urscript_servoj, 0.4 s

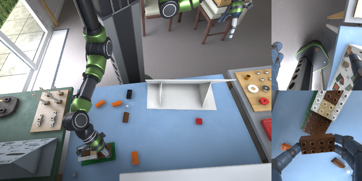R joints 47 -3 93 32 -66 123, 392 -482 138, -2 0 -100, -100 -5 2, 57, tips 0 -36 145, 12 38 147, -12 38 147. L joints 54 -7 120 42 -107 105, 328 441 272, 0 0 -100, 82 -58 0, 126, tips 0 75 145, 12 -74 147, -12 -74 147. Torso joints 774. Base. Camera 634 -374 863, -46 24 -86, 60 79 -10
servoj([0.8251, -0.0515, 1.6267, 0.5549, -1.1604, 2.1534]) # right
rq_move(140) # right
set_thumb([0.000, -0.036, 0.145]) # right
set_index([0.012, 0.038, 0.147]) # right
set_middle([-0.012, 0.038, 0.147]) # right
servoj([0.9459, -0.1228, 2.0866, 0.7372, -1.8621, 1.8393]) # left
rq_move(0) # left
set_thumb([0.000, 0.075, 0.145]) # left
set_index([0.012, -0.074, 0.147]) # left
set_middle([-0.012, -0.074, 0.147]) # left
set_torso([0.774])
set_base([0.000, 0.000, 0.0000])

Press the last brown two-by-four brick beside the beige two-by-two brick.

servoj([0.8173, -0.0523, 1.5958, 0.3800, -0.9605, 2.5143]) # right
rq_move(169) # right
set_thumb([0.000, -0.007, 0.136]) # right
set_index([0.012, 0.012, 0.141]) # right
set_middle([-0.012, 0.012, 0.141]) # right
set_base([0.000, 0.000, 0.0001])
